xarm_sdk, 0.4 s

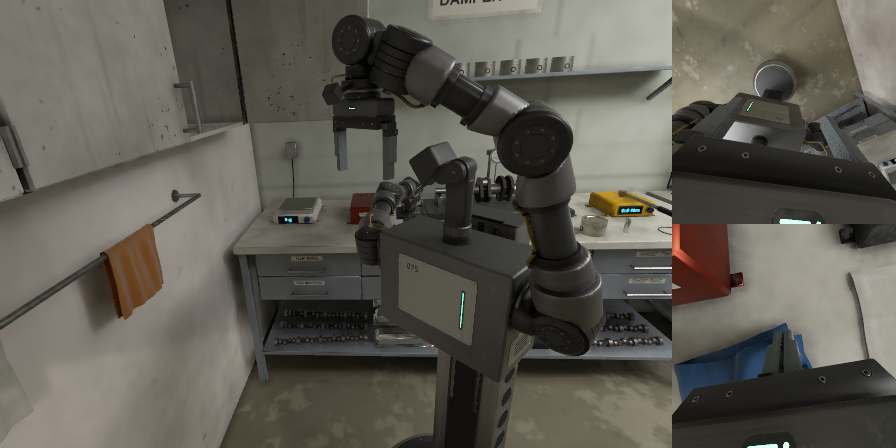R -574 -662 941, -39 -44 -81, -75 66 1, 3. L 314 -41 1469, 0 0 -100, 0 -100 0, 110. Camera 764 424 1611, -59 -73 -36, -76 64 -6
right.set_servo_cartesian([-573.6, -662.2, 940.9, 179.5, -35.7, -130.9])
right.set_gripper_position(20)
left.set_servo_cartesian([313.7, -40.5, 1469.3, 179.9, 0.0, 0.0])
left.set_gripper_position(850)

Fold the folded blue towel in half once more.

right.set_servo_cartesian([-573.7, -662.9, 939.1, 179.4, -35.9, -130.8])
right.set_gripper_position(234)
left.set_servo_cartesian([313.9, -40.4, 1469.2, 179.9, 0.0, 0.0])
